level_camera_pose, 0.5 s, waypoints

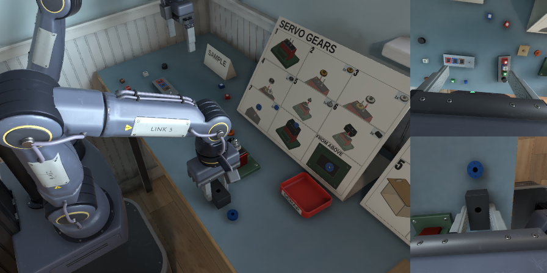R -25 639 480, 0 100 0, -86 0 -52, 36. L -108 454 901, 0 100 0, 53 0 -85, 110. Base. Camera 662, -6 69 72, 100 8 0
R494660370500600500414500448036 L473613475500600500553500415110 B500500500

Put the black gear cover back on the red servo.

R495637373501600500414500448026
